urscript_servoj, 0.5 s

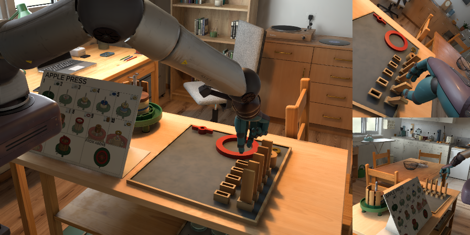R joints 94 70 52 80 -25 30 -53, 412 -467 190, 0 0 -100, 100 -4 0, 25, tips 15 27 125, 24 66 125, 7 66 125, -10 40 66, -21 39 59. Torso joints 840. Base. Camera -425 -663 651, 82 39 -41, 43 -90 1
servoj([1.6403, 1.2147, 0.9029, 1.4005, -0.4420, 0.5196, -0.9230])
rq_move(190)
set_thumb([0.015, 0.027, 0.125])
set_index([0.024, 0.066, 0.125])
set_middle([0.007, 0.066, 0.125])
set_ring([-0.010, 0.040, 0.066])
set_little([-0.021, 0.039, 0.059])
set_torso([0.840])
set_base([0.000, 0.000, 0.0000])

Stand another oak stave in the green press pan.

servoj([1.6902, 1.2912, 0.9175, 1.3196, -0.4471, 0.5798, -1.0241])
rq_move(189)
set_thumb([0.015, 0.026, 0.125])
set_ring([-0.010, 0.040, 0.065])
